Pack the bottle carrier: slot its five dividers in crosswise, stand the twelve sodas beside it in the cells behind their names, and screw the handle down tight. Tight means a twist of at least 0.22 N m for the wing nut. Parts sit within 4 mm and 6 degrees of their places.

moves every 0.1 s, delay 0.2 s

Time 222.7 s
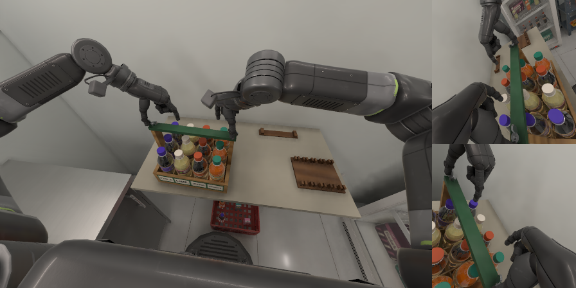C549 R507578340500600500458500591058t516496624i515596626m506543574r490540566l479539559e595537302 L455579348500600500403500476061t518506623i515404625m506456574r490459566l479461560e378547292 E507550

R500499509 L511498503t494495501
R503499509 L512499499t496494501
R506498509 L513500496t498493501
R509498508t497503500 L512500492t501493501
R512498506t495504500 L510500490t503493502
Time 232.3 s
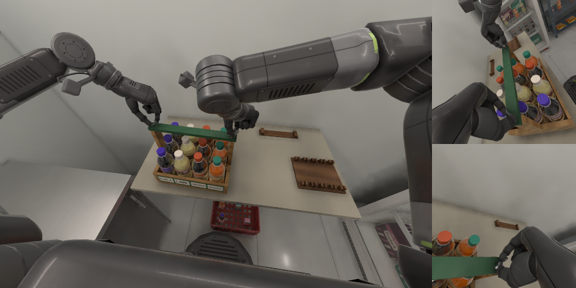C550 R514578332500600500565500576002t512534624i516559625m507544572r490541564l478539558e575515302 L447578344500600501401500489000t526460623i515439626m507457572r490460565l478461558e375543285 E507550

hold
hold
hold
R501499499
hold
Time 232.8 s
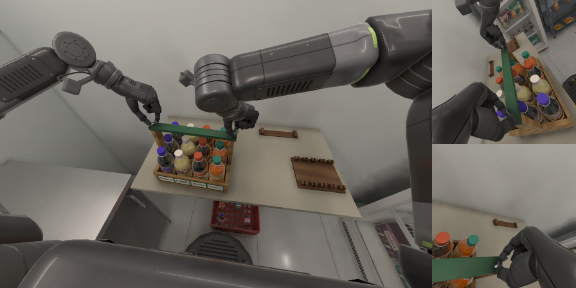C549 R514578332500600500567500574003t513533624i516560625m507544573r490541564l478539558e574513302 L447577345500600502401500490000t526463624i515439626m507457572r490460565l478461558e375544286 E507550

R501499498500508500500
R501499498500520500500e481491499
R501499498500529500500e471482495
R501498498501532500500e470483495
R500499498500532500500e470486495
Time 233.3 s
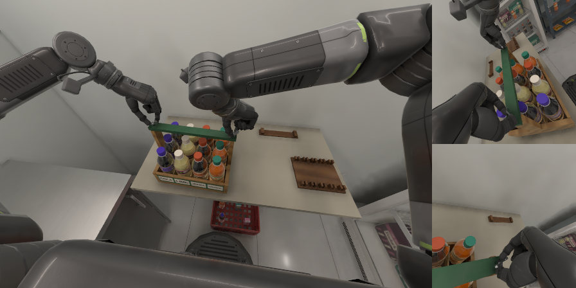C549 R514578332500600500575500566003t513533624i516560625m507544573r490541564l478539558e571512302 L447577345500600501401500490000t526463624i515439626m507457572r490460565l478461558e375544286 E507550

R501499498500533500500i500499500
R501498498500532500500e483509506
R501499499500529500500e493523513
R501499499500521500500e497522512
R501499498500511500500
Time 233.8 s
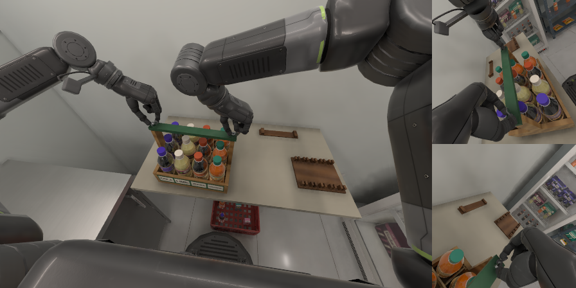C549 R514577332500600500599500510004t513533624i516560626m507544573r490541564l478539558e559508301 L447577345500600501401500490000t526463624i515439626m507457572r490460565l478461558e376544286 E507550

R501499498
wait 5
R501499498
hold
hold
R501498498500479500500t501501500e502483491
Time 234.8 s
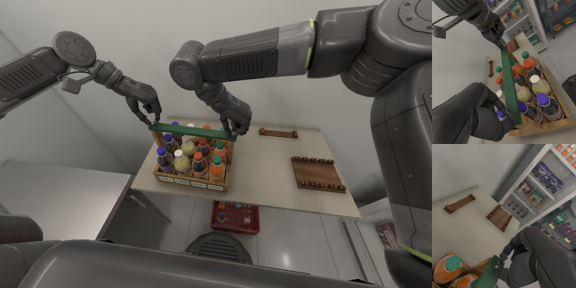C549 R514577332500600500600500496004t513533624i516560626m507544573r490541564l478539558e558513304 L447577345500600501401500490000t526463624i515439626m507457572r490460565l478461558e375544286 E507550

R502498498500461500500t500501500i500499500e506469482
R502498497500467500500t500499500i500501500
Rt500498500i500502500
Rt500492500i499508500m500500501r500500501l500500501
Rt501487501i499512500
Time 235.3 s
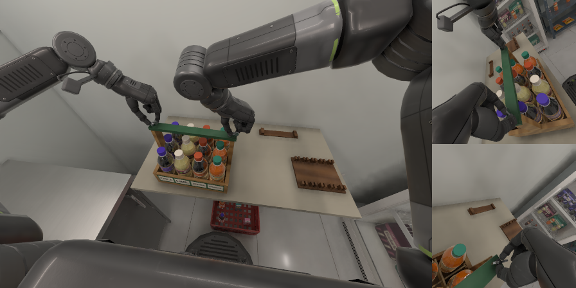C549 R514577332500600500594500533003t514533624i516560626m507544573r490541564l478539558e560505299 L447577345500600501401500490001t526463624i515438626m507457572r490460565l478461558e375544287 E507550

Rt501486501i499514500
Ri500510500l501500501
Rr500500501
hold
hold
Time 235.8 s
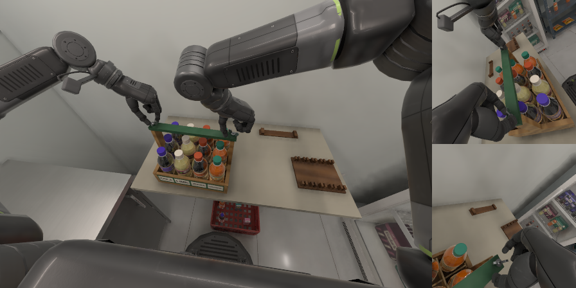C549 R514577332500600500594500534025t514519625i515574626m507544574r490541565l478539559e561505299 L447577345500600501400500490000t526463624i515439626m507457572r490460565l478461558e376544286 E507550

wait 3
R501500498
R501501498501496500500
R501501498501478500500
R501499498500457500500e527493493
R502498498500445500500
R502498499500442500500
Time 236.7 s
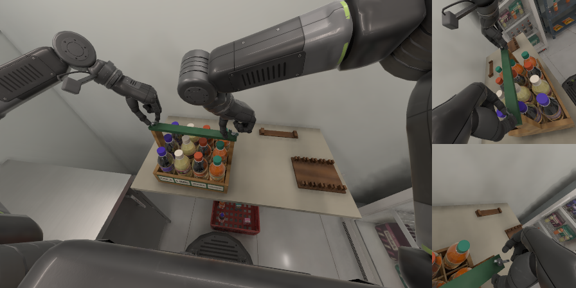C549 R514578332500600500586500551027t514518625i515576626m507544574r490541566l479539560e563505299 L447577345500600501400500490000t526463624i515438626m507457572r490460565l478461558e376544286 E507550

R501499499500443501500e552508489
R501499499500443501500
R501499498500443501500
R501499498500443501500e551526487
R501499499501447501500
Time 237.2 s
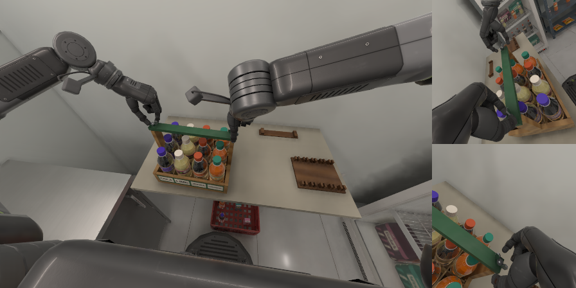C549 R514578331500600499504501600027t514518625i515576626m507544574r490541566l479539560e586507294 L447577345500600501401500490001t526463624i515439626m507457572r490460565l478461558e375544286 E507550

R501499499501452501500
R501499499500455501500
R501499500499457501500
R501499500500458501500e510542509
R501499500500455501500e503558517
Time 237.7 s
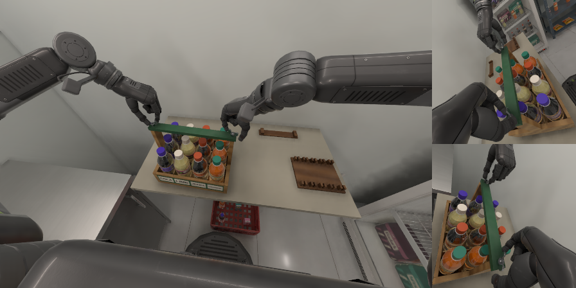C549 R514578331501600500426501567027t514518625i515576626m507544574r490541566l479539560e605520289 L447578345500600501401500490001t526463624i515439626m507457572r490460565l478461558e375544286 E507550

R502500499500450500500e492557521
R502500499500447500500
R501499498500444500500
R500498498500454501500
R500498498500474501500
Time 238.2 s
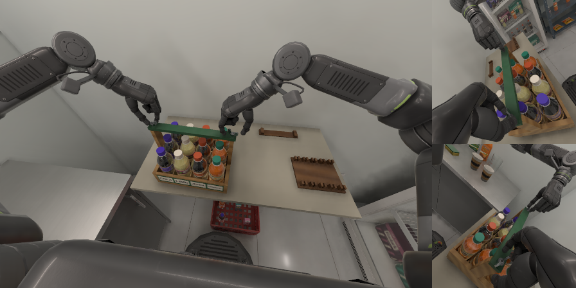C549 R514578331501600500400501491027t514518625i515576626m507544574r490541566l479539560e604542297 L446577345500600501400500490001t526464624i515439626m507457572r490460565l478461558e375544286 E507550

hold
hold
hold
R500500500500506499500t501506500i500497500
R500500500500511500500t501510500i500492500
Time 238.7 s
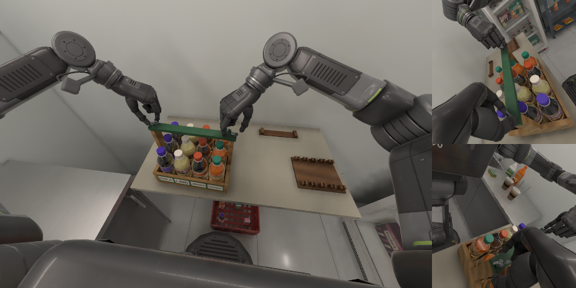C549 R514577331500600500409499459027t514518625i515576626m507544574r490541566l479539560e597546302 L447577345500600501401500490001t526463624i515439626m507457572r490460565l478461558e375544286 E507550

R501500499500509500500t500514500i500487500
Rt500506500i501488500
Rt500505500i500493500
Rt500503499i500496499
Rt501513496i501488496m500500499r500500498l500500498
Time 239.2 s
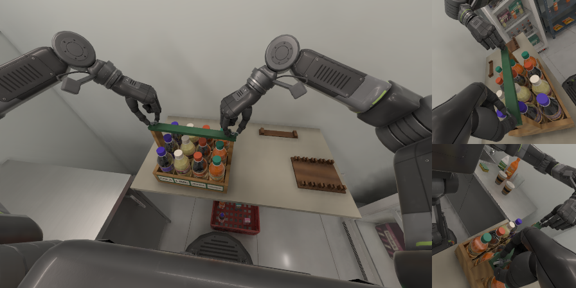C549 R514578332500600499405500469009t515529625i516563626m507544574r490541566l479539560e598546301 L447577345500600501400500490001t526463624i515439626m507457572r490460565l478461558e375544286 E507550

R501499498500504500500t500503499i500496499m499500501r499500500l499500500
R501499499500522500500t501509497i502490497m499500499r500500498l500500499e515492490
R502499499501541500500t501503499i501495499m500500497r500500498l500501498
R502499498501549500500t501504499i501496499r500500497e525475479
R502500498500549500500e518469481
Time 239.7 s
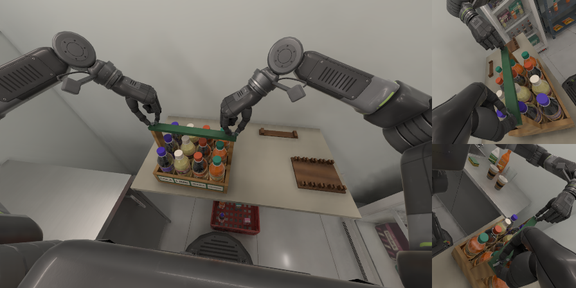C549 R514578332500600499401500488001t515535623i516558625m506544573r490541565l478539559e601545299 L447578345500600501400500490001t526463624i515439626m507457572r490460565l478461558e375544286 E507550

R502500498500547500500i500496499m500500498
R502500498500547500500r500501499l500500499
R502500498501545500500t503505499i500494498m500500498r500501498l500500498
R502500498501540500500t503506499i501493498m500500497r500500497e488476501
R501500498500536500500t503505499i501494498r500500497l501501498
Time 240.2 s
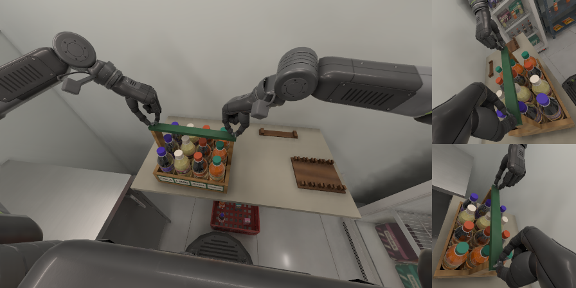C549 R514578332500600499424501565001t514535623i516559625m506544569r490541562l478540556e608531291 L447578345500600501401500490001t526463624i515438626m507457572r490460565l478461558e375544286 E507550

R501500498500534500500t502502500i500496499m500500497l501501498
R501500498500533500500t502500500i500498499r500501498
R501500498500533499500t502499500i500499500m500500499r500501499
R501500498500533499500i500499500m500500501r500500501l500499501e471484511
R501500498500532499500t502499500i499500500m500499503r500500502l500499502
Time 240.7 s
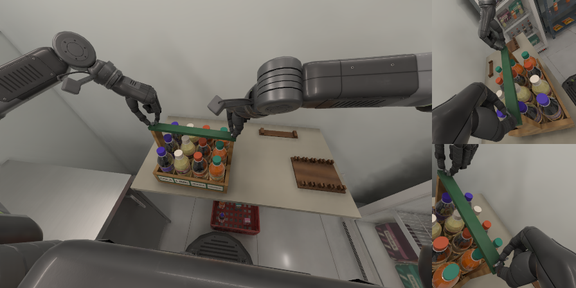C549 R513578332499600500476500597001t514535624i516558625m507544566r490542559l479541553e600521294 L447577345500600501400500490001t526463624i515439626m507457572r490460565l478461558e375544286 E507550

R501500498500532500500t502499500r500499503l500499503
R501500498500532500500i500501500m500500503e467488509
R501500498500533500500t502501500i500499500m500500502r500500502e465484506
R501499498500533499500t502506499i501494499m500500501r499500500
R501499498500532499500t502510497i501490496m500500497r500501498l500501498
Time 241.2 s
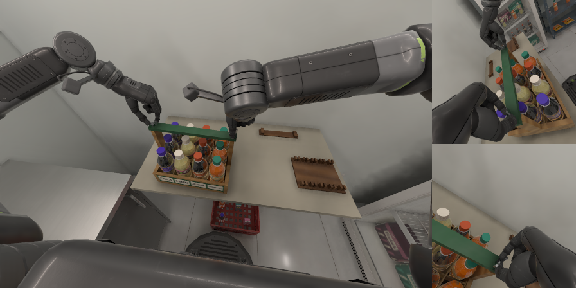C549 R514578332499600500531500595004t515533624i516560625m507544569r490541562l478540556e586515299 L447578345500600501400500490001t526463624i515439626m507457572r490460565l478461558e375544286 E507550

R501499499500532500500t502509498i501490497e471497506
R501499499500533500500t502506499i501492498r500500497l501501498
R501499498500532500500i501494499m500500497r500501497l500501498e472495503
R501500498500532500500t502504499i501496499e471490499
R501500499500532500500t502502499i501497499m500501499l500500499e469484494
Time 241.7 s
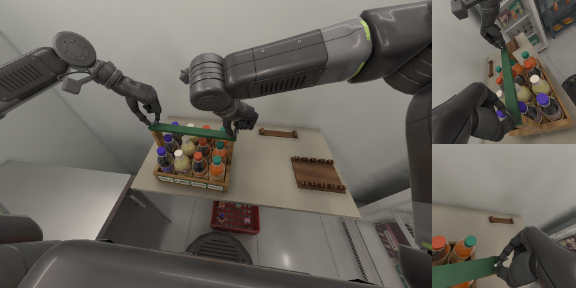C549 R514578332500600500578500563001t515535624i516558625m507544567r490541559l479541554e571511301 L447577345500600501400500490001t526463624i515439626m507457572r490460565l478461558e375544286 E507550

R500500499500528500500t502501499i500498499m500500501r500500501l501499501
R500500499500516500500t502501500i500499500m500500503r500499502l501499502e485495498
R501500499t501500500m500500504r500499503
Ri500499500r500499503l500499502
R501500499500500500500m499500503r500499503l500499502
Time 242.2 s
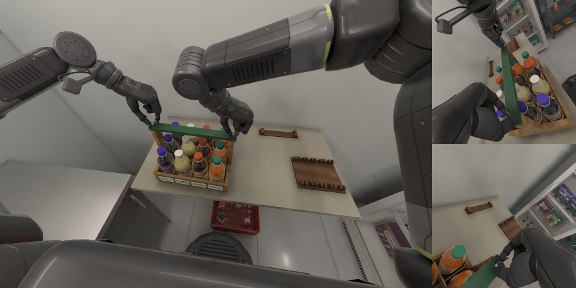C549 R514578332500600500597500526002t515534624i516559625m507544567r490542559l479541554e559507300 L447578345500600501400500490001t526463624i515438626m507457572r490460565l478461558e376544287 E507550

Rt501500500l500499502
R501500499500499500500
R501499499500482501500i500499500
R501499499500463501500t500499500i500501500m501500499r500500499l500501499
R501499499501466500500i500501500
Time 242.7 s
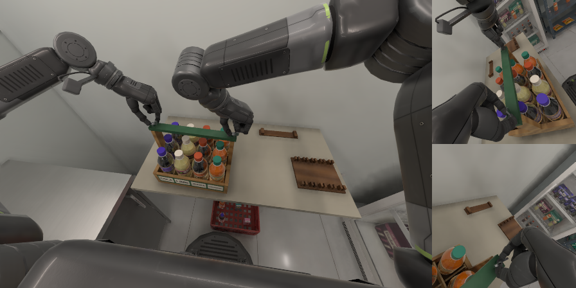C549 R514578332501600500596500527003t515533624i516559626m506544570r490541562l479539557e559506300 L447578345500600501400500490001t526463624i515438626m507457572r490460565l478461558e376544286 E507550

R501499498501482500500t500498500i500502500
Rt500497500i500503500
Rt500494500i499507500m500500501r500500501l500499501
Rt500489501i499511500m499500502r500500502l500500502
Rt500487501i499513500m499499503
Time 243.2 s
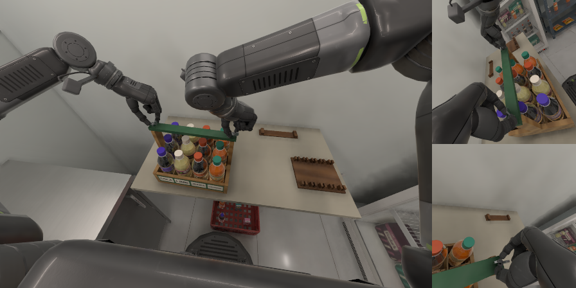C549 R513578332500600500580500560007t515531624i516562626m507544569r490541562l478540556e566505299 L447578345500600501400500490001t526464624i515439626m507457572r490460565l478461558e375544286 E507550

Rt500491500m499499503r500500502l500500502
Rm500500502r500500502
Rm500501502
Rr500500502l501499501
Rm500500501
hold
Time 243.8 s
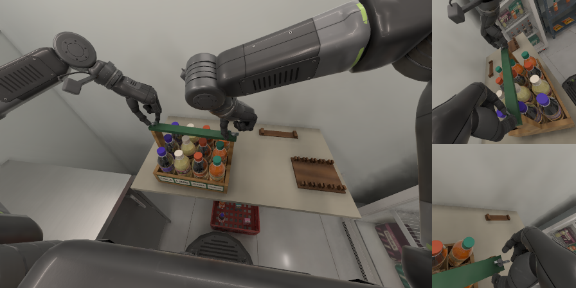C549 R514578332500600500580500560026t515518624i515576626m506544574r490540565l478540558e566505299 L447578345500600501400500490001t526464624i515438626m507457572r490460565l478461558e375544286 E507550

hold
R501499499500499500500
R501499499500483500500
R501499498500462500500e530499493
R502499498500448501500
R502498498500444501500e551508488
R502499498500443500500
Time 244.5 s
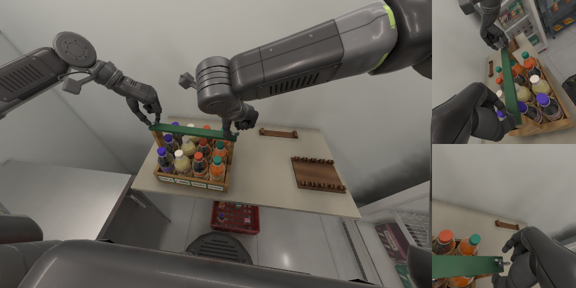C549 R514578332500600500556500583027t515518624i515576626m506543574r491540566l479539559e572505297 L447578345500600501400500490001t526463624i515438626m507457572r490460565l478461558e376544286 E507550

R501499498501444500500
R501499498500446501500e547524487
R501499498500448501500
R501498499500451501500
R501499500500455501500
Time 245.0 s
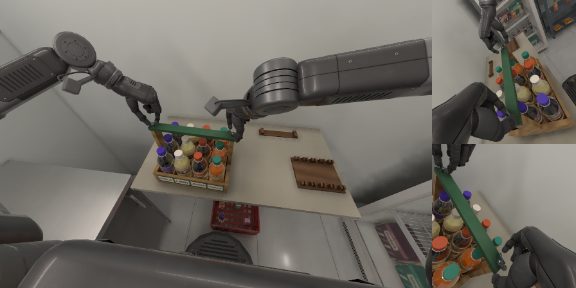C549 R514578331501600499464501593027t515518624i515576626m506543574r491540566l479539559e597513291 L447578345500600501400500490001t526464624i515439626m507457572r490460565l478461558e375544286 E507550

R501499500500457501500
R501499499500457501500e510546510
R501498499500455501500e502559517
R502500499500452501500
R501500499500447501500
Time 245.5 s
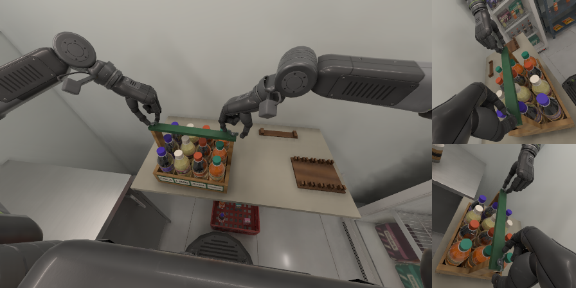C549 R514578332501600500409501541027t515518624i515576626m506543574r491540566l479539559e607528291 L447578345500600501401500490001t526464624i515438626m507457572r490460565l478461558e375544286 E507550

R500499499500444500500
R500499498500443500500
R500499498500454500500
R500499498500473500500
hold
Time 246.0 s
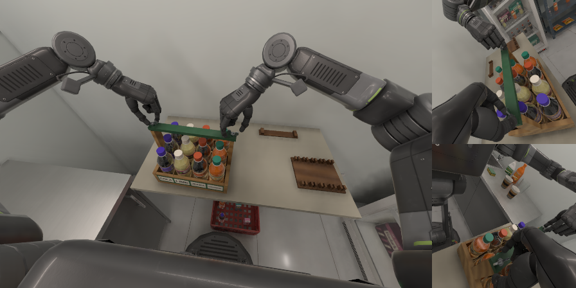C549 R514578332500600499412500453027t515518624i515576626m506543574r491540566l479539559e597545302 L447577345500600501400500490001t526464624i515438626m507457572r490460565l478461558e375544286 E507550

R502499498
hold
Rt500502501i500497500
Rt500507501i500491500
Rt500512500i500487500
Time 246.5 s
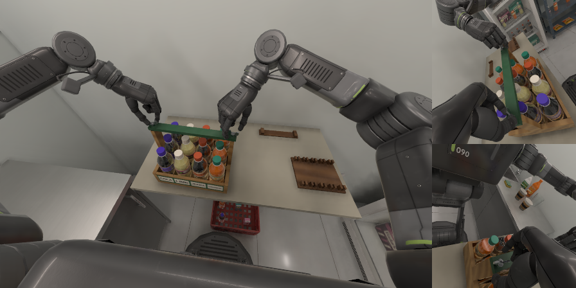C549 R514578332500600499420500440027t515518624i515576626m506543574r491540566l479539559e591547305 L447577345500600501400500490001t526464624i515438626m507457572r490460565l478461558e375544286 E507550

Rt500513500i500488500
Rt501508498i501493498m500500499r500500499
Rt500501500i500497500m500501500r499500500
R501499499500502500500t500501500i500499500m500500501
R501499499500519500500t501510497i501490497m500500499r500500499l500500499
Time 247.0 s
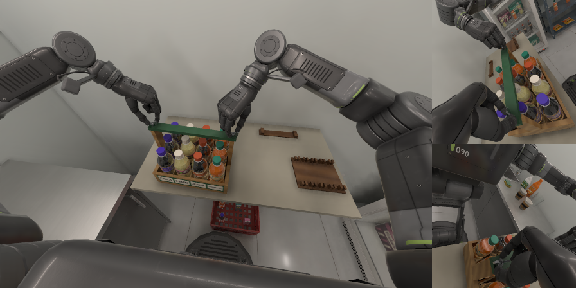C549 R514578332500600499420500440007t515531625i515562625m506543574r491540566l479539559e591546305 L447577345500600501400500490001t526464624i515438626m507457572r490460565l478461558e375544286 E507550

R501499498501539500500t500501500i500499500m500499500r500500501l500500501e531493483
R502499497501552500500t500503499i500496499r501500500l500500501
R502499498500555501500t501503499i501495499m500500499r500500499l500500499
R501499498500553501500t502506499i501493498m500500497r500500497l501500497e526475478
R501499499500550501500t503507499i501492498e517467481
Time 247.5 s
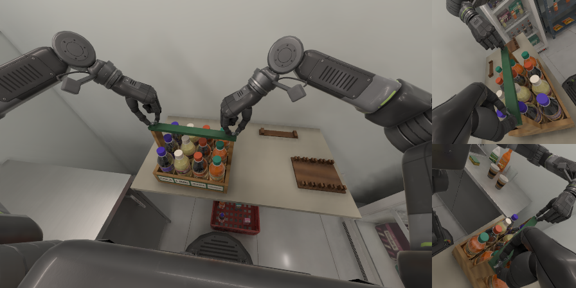C549 R514578331501600500401501490003t513534624i516560625m506543574r490540566l479539560e601544299 L447577345500600501400500490001t526464624i515438626m507457572r490460565l478461558e375544286 E507550

R501499499501548501500t503508498i501491497m500500497r500500497l501500497
R502499499501547500500t504510498i502490497m500500497r500500497
R502499499500545500500t504507498i501492498m500500497l500500498
R501499499500540500500t504504499i501495499m500500497r500500497l500500498
R501499499501536500500t502502499i500497499m500500497r500501498l500501498
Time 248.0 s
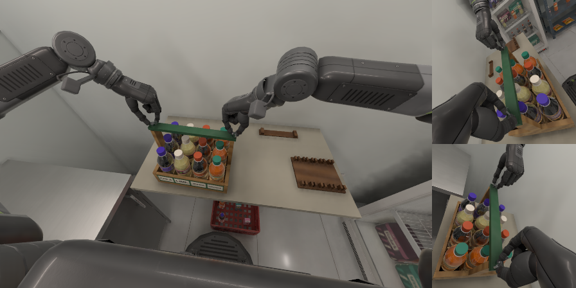C549 R513577332500600499426501567001t513535624i517558625m506543570r490540561l479539556e608530291 L447577345500600501401500490001t526464624i515438626m507457572r490460565l478461558e375544286 E507550

R501499499501534500500i500496499m500501498l500501499e480481508
R502499499500533500500t503503500i499497499m500500501r499501500l500501501
R503499499500533500500t504503500i499498499m500500502r499501502
R503499499500533500500t505502500i499501499m500500503r500500502l500500502
R503500498500534500500i499501500m500500503r500500503l500499502e469485510
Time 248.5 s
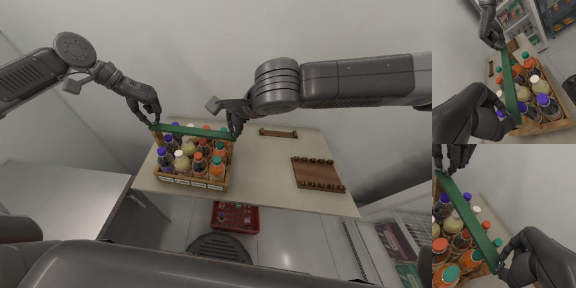C549 R513578332499600500477500597003t510533624i517558625m506544567r490541560l479540554e599521294 L447578345500600501400500490001t526463624i515438626m507457572r490460565l478461558e375544286 E507550

R503499498500534499500
R503499498500534499500t507501500m500500502r500500502l501500502e465485508
R504500498500532499500e467485505
R504500497499525499500i498501500m500500501e475489503
R504499497499517499500t509501501m500500501r500500501l500500501
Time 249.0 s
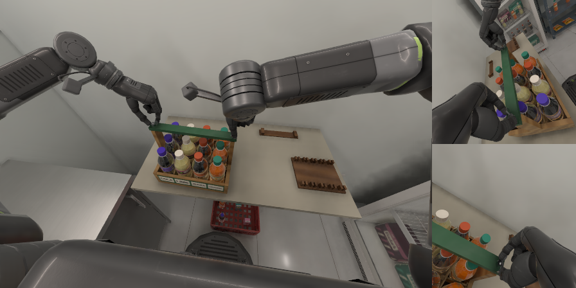C549 R513578332499600501533500594003t506533623i517558625m506544571r490541563l479539557e585514299 L447578345500600501400500490001t526463624i515438626m507457573r490460565l478461558e376544286 E507550

R504499496499513499500
R504499496499512499500
R504499496499512499500
R504499496499513500500
R504499496499513500500m500500501
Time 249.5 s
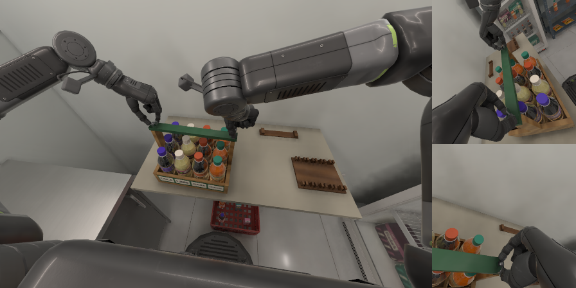C550 R513577332499600501556499583003t504533623i518558625m506544572r490541564l479540558e577511300 L447577345500600501400500490001t526463624i515438626m507457573r490460565l478461558e376544286 E507550

R504499496499512499500
R504499496498512499500
R504499495498513499500
R504499495499513499500
R502499498500499500500 L502498498500500500500
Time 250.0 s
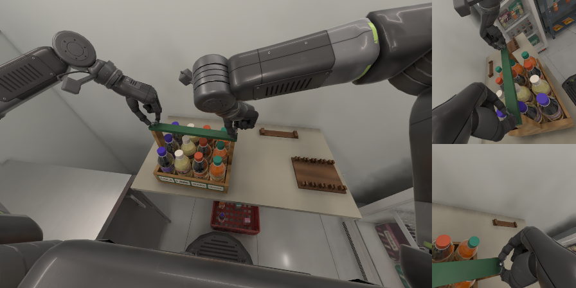C550 R514577332499600501571500571003t503533623i518558625m506544573r490541564l479540558e573511301 L447577345500600501400500490001t526463624i515438626m507457573r490460565l478461558e376544286 E507550

hold
hold
hold
hold
R501499498500500500500
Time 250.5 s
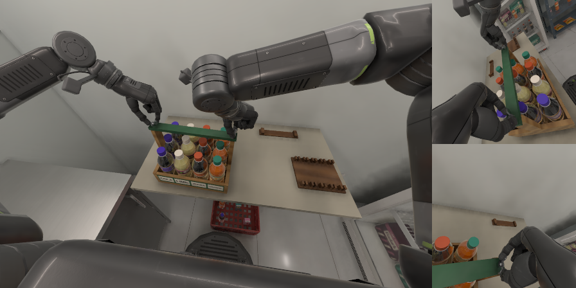C549 R513578333499600502571499571003t503532623i517558625m506544573r490541564l479540558e572512301 L447577345500600501401500489001t526464624i515439626m507457573r490460565l478461558e376544286 E507550

hold
hold
hold
R501499499500500500500
hold
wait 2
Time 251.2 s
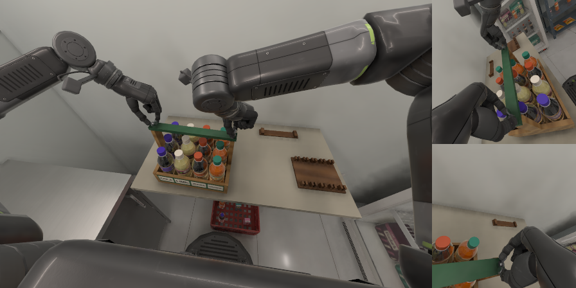C549 R513578333499600502570499572003t503532623i517558625m506544573r490541564l479540558e572512301 L447577345500600501401500489001t526464624i515439626m507457573r490460565l478461558e376544286 E507550

hold
R501499498499481500500t512500501i499504500 L501499498500480500500t491504501i500499500
R501497498499464499500t511494502i498510501r500499501l500500501 L500497498500462500500t490510501i500493500m499500501r500500501l500500501
R502486497500469499500t510486501i499517501m500500501 L500486499501468500500t491517501i500486500m499500502
R502475497500485500500t507485500i499517500r500500502 L499474500501486500500t494517500i500485500l500500501
R507470491500492500500t504488499i500513499r500500501e516485485 L491470496t497513499m500500501
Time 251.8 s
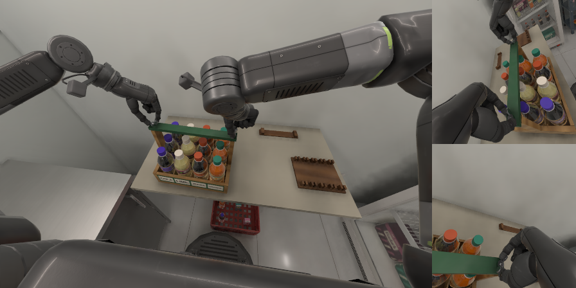C549 R513577333498600501551500586006t508531624i516561625m506544573r490541565l479540558e579513300 L447577345500600501406500465005t521467625i515437626m507457573r490460565l478461558e373544282 E507550

R516472483499490500500t501494500i500505500 L481472489499500500500t499506499
R527473472499486499500t500498500 L470473481
R535474465499484499500 L463473476
R537476462500483499500 L458475475
R535478463500484499500 L459479477499500500500
